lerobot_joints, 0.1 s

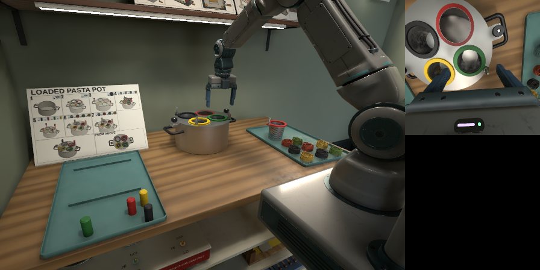R joints -14 35 -11 87 5 52 10, 647 52 1085, 11 -4 -99, -14 -99 2, 102. Torso joints 615. Base. Camera -141 531 1308, 83 -42 -38, -44 -90 2
{"j1.pos": -13.8, "j2.pos": 34.9, "j3.pos": -11.3, "j4.pos": 87.0, "j5.pos": 4.8, "j6.pos": 52.5, "j7.pos": 10.1, "grip.pos": 93, "t1.pos": 614.6, "forward.pos": 0.0, "left.pos": 0.0, "turn_left.pos": 0.0}

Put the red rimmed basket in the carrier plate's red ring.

{"j1.pos": -8.4, "j2.pos": 32.5, "j3.pos": -8.4, "j4.pos": 90.7, "j5.pos": 4.2, "j6.pos": 48.3, "j7.pos": -2.5, "grip.pos": 93, "t1.pos": 614.6, "forward.pos": 0.0, "left.pos": 0.0, "turn_left.pos": 0.0}
